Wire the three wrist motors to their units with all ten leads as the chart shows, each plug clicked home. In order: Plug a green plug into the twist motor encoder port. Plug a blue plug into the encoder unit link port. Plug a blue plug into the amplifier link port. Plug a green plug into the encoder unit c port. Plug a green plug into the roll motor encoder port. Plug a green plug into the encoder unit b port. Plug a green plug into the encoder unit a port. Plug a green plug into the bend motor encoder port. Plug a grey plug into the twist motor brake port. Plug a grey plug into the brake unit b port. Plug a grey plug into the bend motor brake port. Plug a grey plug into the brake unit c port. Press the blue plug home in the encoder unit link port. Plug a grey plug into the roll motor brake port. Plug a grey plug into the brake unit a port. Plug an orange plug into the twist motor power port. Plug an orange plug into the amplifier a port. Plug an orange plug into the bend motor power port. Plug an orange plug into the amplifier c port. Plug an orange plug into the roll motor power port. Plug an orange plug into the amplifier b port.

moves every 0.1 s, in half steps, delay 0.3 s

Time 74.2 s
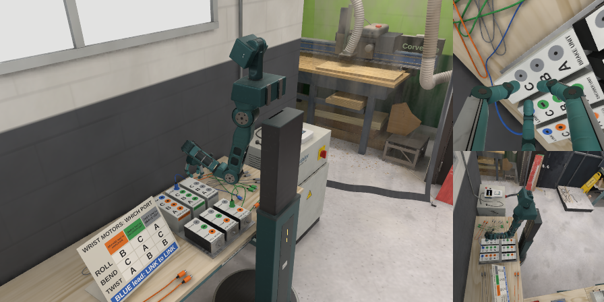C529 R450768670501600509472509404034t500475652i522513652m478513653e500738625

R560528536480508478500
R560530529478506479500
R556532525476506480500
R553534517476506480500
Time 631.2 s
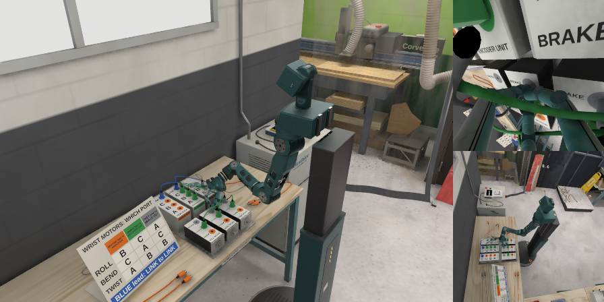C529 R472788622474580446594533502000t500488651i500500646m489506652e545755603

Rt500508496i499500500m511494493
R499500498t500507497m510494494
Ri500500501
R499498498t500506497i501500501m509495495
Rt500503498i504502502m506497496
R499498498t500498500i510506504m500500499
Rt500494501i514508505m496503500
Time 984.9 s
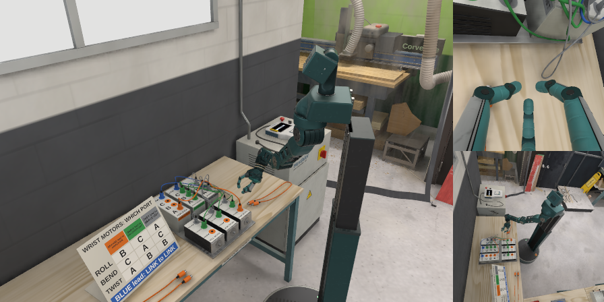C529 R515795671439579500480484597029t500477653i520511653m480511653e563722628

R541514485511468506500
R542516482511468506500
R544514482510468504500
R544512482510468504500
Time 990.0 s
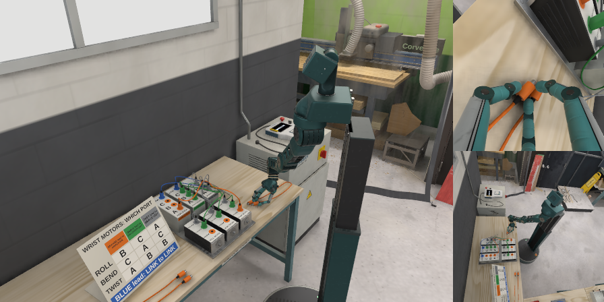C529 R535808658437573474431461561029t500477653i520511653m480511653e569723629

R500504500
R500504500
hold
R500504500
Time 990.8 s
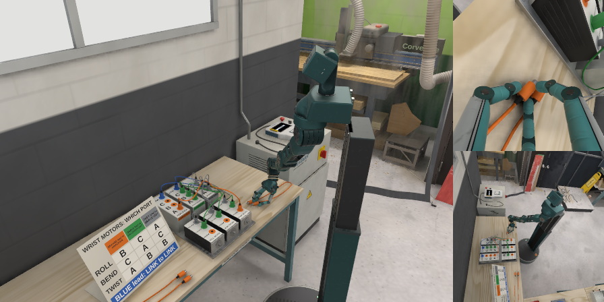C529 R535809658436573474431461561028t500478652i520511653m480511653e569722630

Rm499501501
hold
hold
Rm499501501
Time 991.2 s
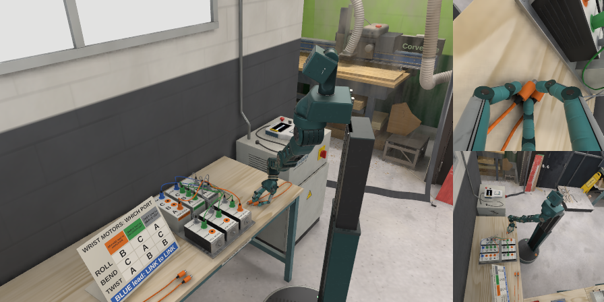C529 R535809658437573474431461561028t500478653i520511653m481511652e569722630

R500502500
hold
R500502500
hold
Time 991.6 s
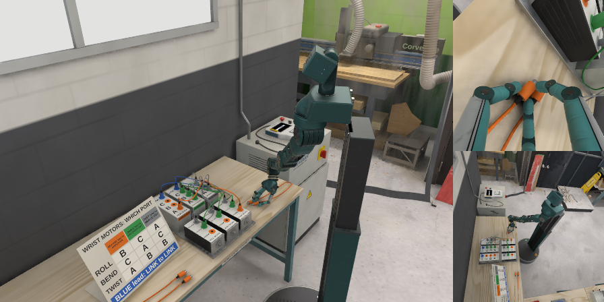C529 R535809658437573474431461561029t500478653i520511653m480511653e569722630

Rt500504500i495497500m505497500
R498502501
Rt500505500m505497499
Rt500503499i496498498m506497497
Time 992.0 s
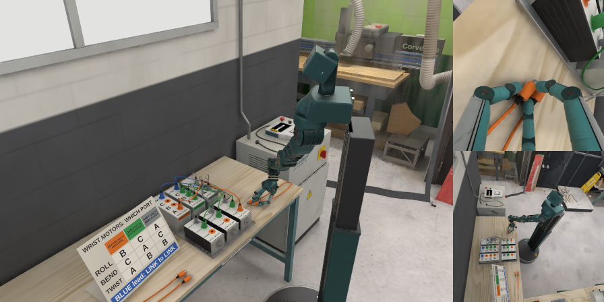C529 R535809658437573474431461561028t500478652i520511653m480511653e569721631

R499502498t500509496i490494495m512493494
Rt500513494i485491492m518490491
Rm517490491
Rt500513494
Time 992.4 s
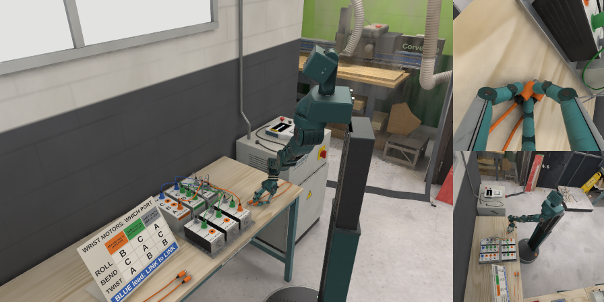C529 R535809658437573475431461561020t500481653i514508652m483510653e568721631

hold
Ri490494494m515491492
hold
Rt500512495i491495495m514492493
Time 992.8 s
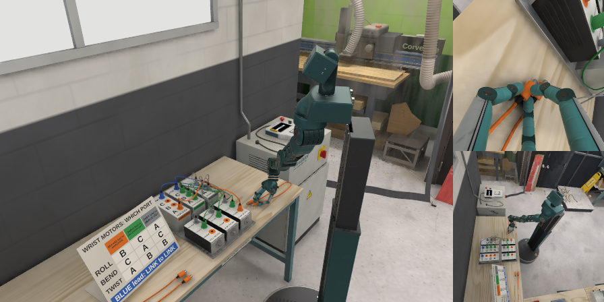C529 R535809658436573474431461561016t500482652i511506650m485509652e568721631

hold
hold
R500498500t500511495m513492493
R500492500
R498488501i493496496
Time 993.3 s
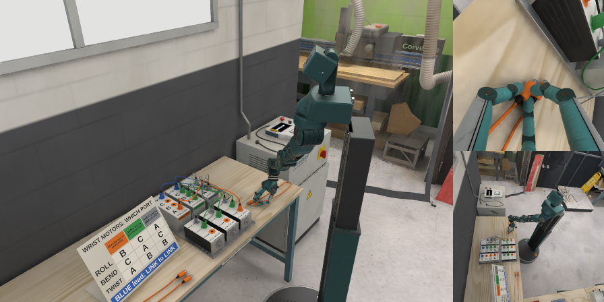C529 R535809658436573474431461561016t500481653i511506650m485509652e569721631

R500486500t500509496i497498498m510494495
R500484500t500508497i499500500m508495496
R499486498
Rt500508497
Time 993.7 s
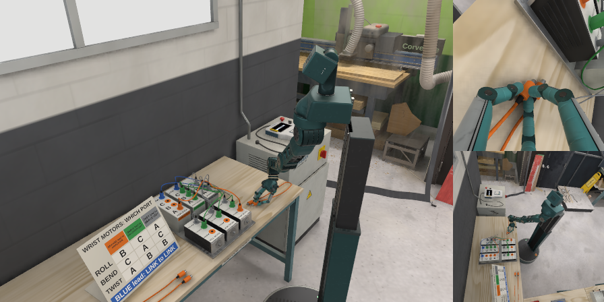C529 R535807658437573474431462561013t500481653i507504649m485509652e569724628

Ri501500500
R500498500t500507497m507496497
hold
hold
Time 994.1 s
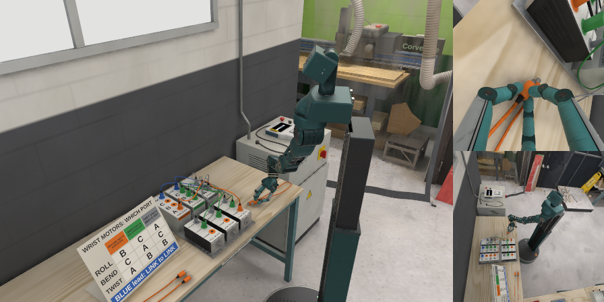C529 R535805658437573475431461561013t500481653i508504649m485509652e569726626

hold
R500492500t500510495i496498498m511494494
R498486501t500512495i494496497m514492493
R498488501
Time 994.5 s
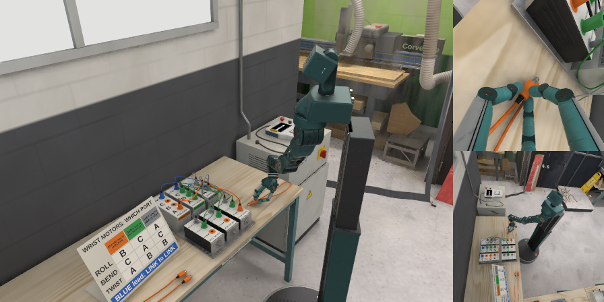C529 R535805658437573474431461561014t500481653i508505649m485509652e569726626

R500492500500498500500t500512495
R498494501503496503500
R494494502509494505500i497498498
R492494501516490506500
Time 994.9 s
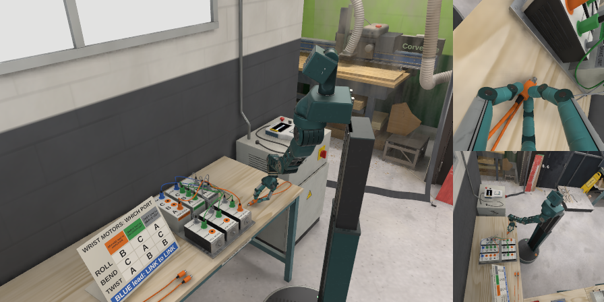C529 R534803658437573475431461561012t500481653i507504648m485508652e570727624

R490492502518486508500i498499499m512493494
R489490500520484507500
R489490500522484506500
R490488498521484504500
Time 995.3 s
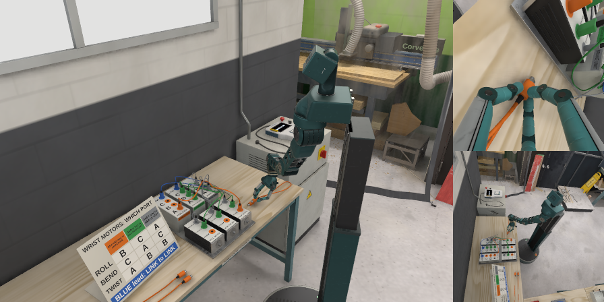C529 R534801659436573476429456555012t500481653i506503648m486508652e570729621

R490486498521482504500
R488484496522482502500
R487482495522484502500t500511495i499499500m511493494
R486480493522486500500m511493494
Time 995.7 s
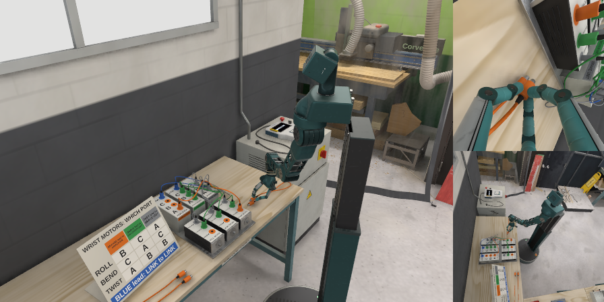C529 R531799659435573479426446539012t500481653i506503648m486508652e570733615

R485478491523484499500i500499500m511493494
R485476491523484497500i500499499m511493494
R487476490523486497500m511493494
R486474488523486497500
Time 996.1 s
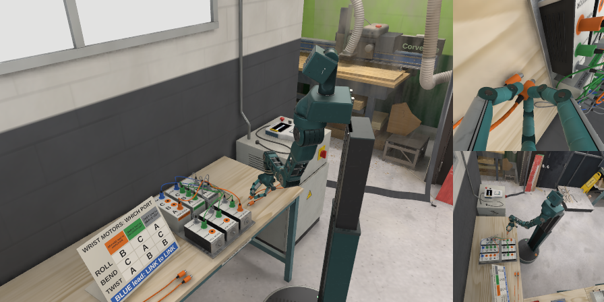C529 R529796658437576483423440521012t500481653i506503648m485508652e569736608

R486472486523486497500
R488470486523486497500i499499500m511492494
R489470483522486495500t500512495i499498500m512492494
R488468481522486495500i499498500m512492494
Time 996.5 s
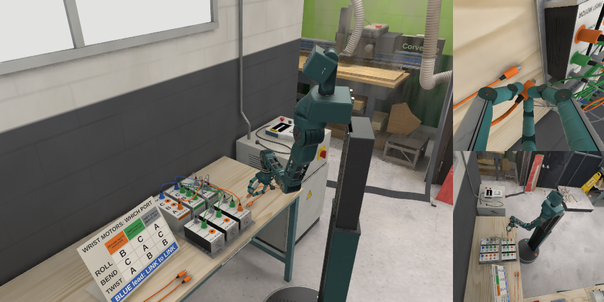C529 R526790656440579490420440502012t500481653i506504648m485508652e569739600

R488466481524486494500m511492493
R487464479524486496500i499499499m511492493
R489464479524486496500t500511495i500499500m511492494
R488464477522488495500i500499500m510492494
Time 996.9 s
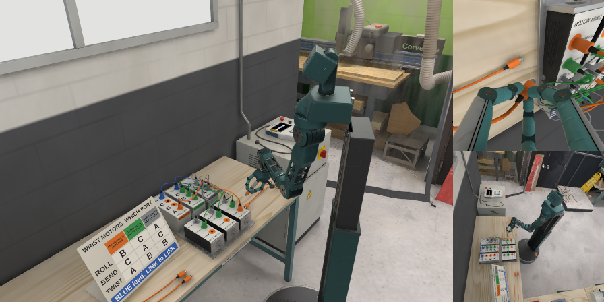C529 R524784653443582497419444484012t500481653i506504648m486508652e569741593

R488462477522488495500i500499500m510492495
R486460478524488496500i500499500m510492495
R487460475524486496500i500499500m510492495
R487458473524486496500i500499500m510492494
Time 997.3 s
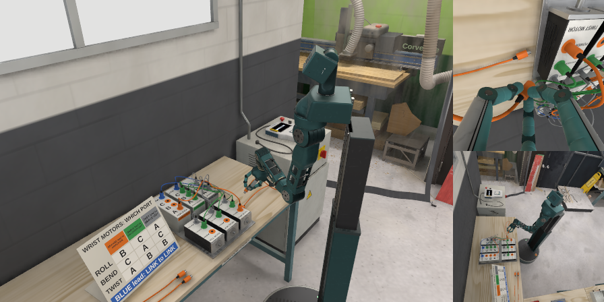C529 R521776648446584507420451466012t500481653i506504648m486508652e571743586

R488458470523488497500i500499500m510492494
R488458470523488497500i500499500m510492494
R488458470523486497500i501499500m510492494
R485460469523486497500i501499500m509492494
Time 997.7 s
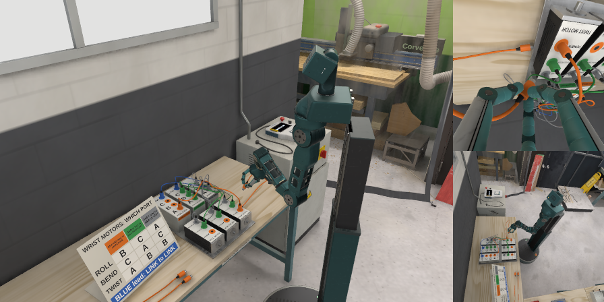C529 R519768643448584517422461451012t500481653i506504648m485508652e573743581

R484462468523486497500i501499500m509492495
R482464468523484497500i500499500m509492495
R482468466521482498500i499498499m510491494
R478476464521480498500i499498499m510491494
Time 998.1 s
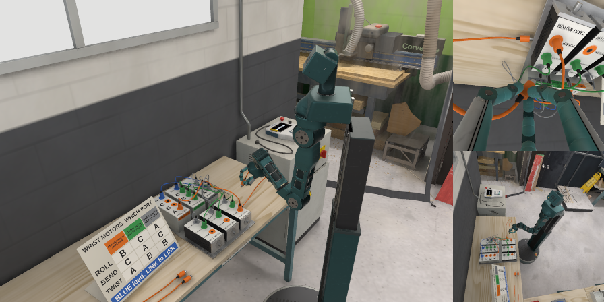C529 R516759637448581526427472438012t500481653i507504648m486508652e575744577

R477482460519480499500i499498499m510491494
R473492457518480497500i499498499m510491494
R471500456516480496500i499498500m510491494
R470512454514478492500i499498500m510491494
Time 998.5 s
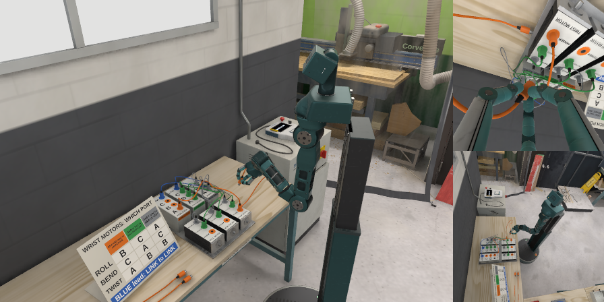C529 R512752630446578532435485426012t500481653i507504648m485508652e578744574

R473520455513478490500i500498499m510491494
R475526456513480490500i500498499m510491494
R478530457511480491500i500498499m510491494
R481534458511482489500t500510495i503500501m507493495
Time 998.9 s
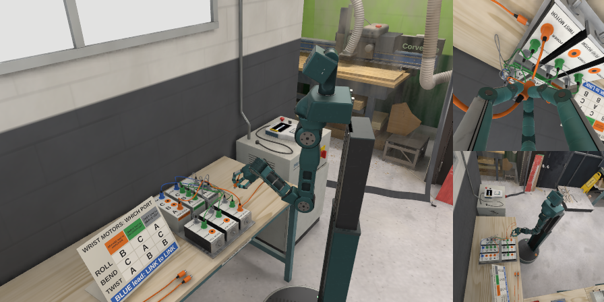C529 R506752621444576533446497416012t500481653i506504649m485508652e582744573

R483534464511484489500t500508496i504501502m506494497
R489522479506488493500i504501502m506493497
Rt500508496i499499499m508493496
R500500500m509492495
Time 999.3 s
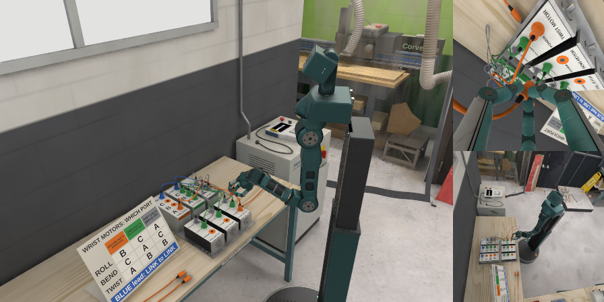C529 R501758612445577532459508409012t500481653i507504648m485508652e585744573

Rt500508497
hold
R499502498502500499500
R492516486505494496500
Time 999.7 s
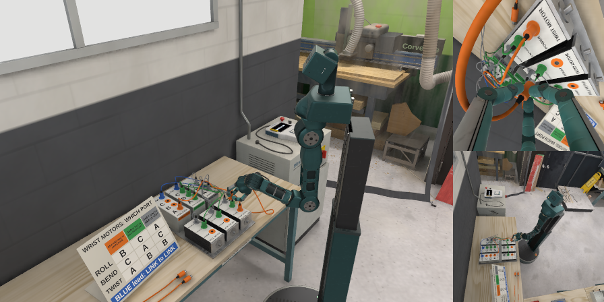C529 R500761609446578531464512407013t500482652i508505649m484509653e586744574

R487530475510488492500
R485540469511484491500
R483542470511484491500
R484542472511484491500
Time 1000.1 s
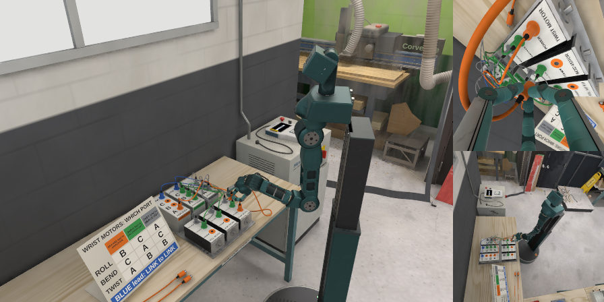C529 R499762608446578532466514407013t500482653i507504648m485509652e586744574

R485540474510486492500
R488532481508488494500
R491520489
R496508495502496499500
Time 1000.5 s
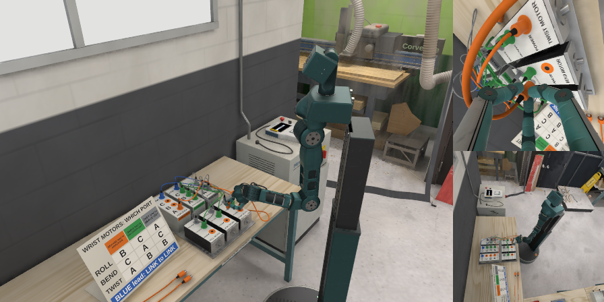C529 R496771602448579533477524406013t500482653i507504648m485509652e586744575

hold
hold
hold
hold
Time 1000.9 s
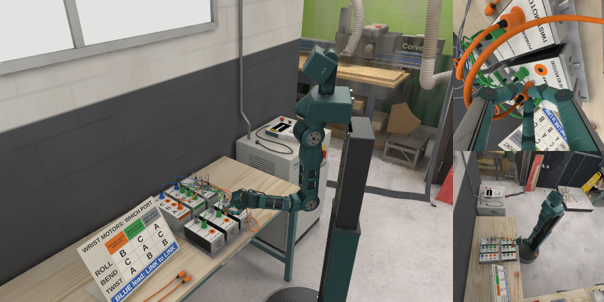C529 R494776599448579533484528406013t500482653i507504648m485509652e585744575

hold
hold
hold
hold
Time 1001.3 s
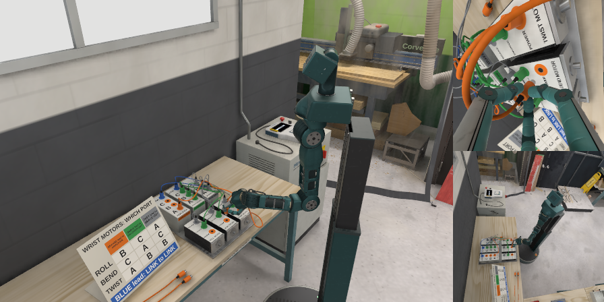C529 R494775599448579533484528405013t500482653i507504648m485509652e586744575

R500502500501500497500
R498506501500502496500
R498508501500502496500
R498510501500502494500
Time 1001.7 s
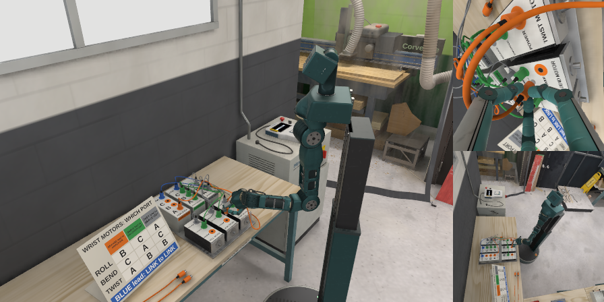C529 R494775599448579533484528405013t500482653i507504648m485509652e586744575

R498512501501502493500
R498512501501504493500
R500512500501502493500
R498510501500502494500
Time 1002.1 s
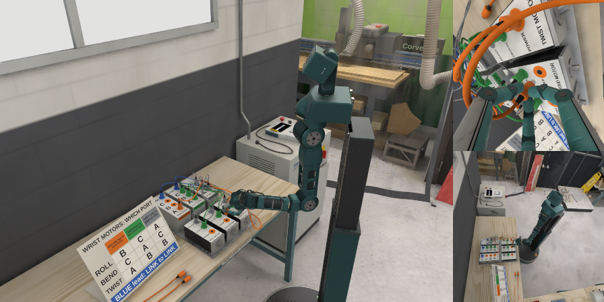C529 R494777599451581533484529406013t500482653i507504648m485509652e584744575

R498510501
R500510500
R502508499
R500506500
